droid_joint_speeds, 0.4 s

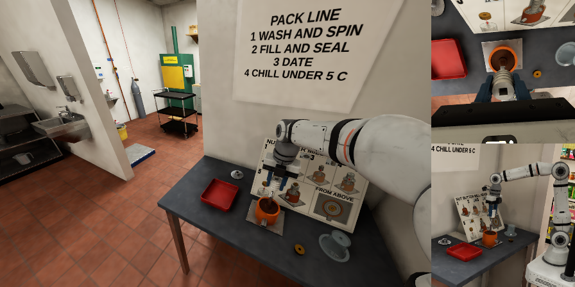R joints -24 5 106 0 69 24, 452 175 199, 0 1 -100, 0 -100 -1, 36. Torso joints 433. Base. Camera 3 192 609, 76 40 -51, 47 -89 0

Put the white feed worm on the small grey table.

[0.07, -0.03, 0.04, 0.00, -0.01, -0.07, 0.73, 0.000, 0.000, 0.000, 0.000]
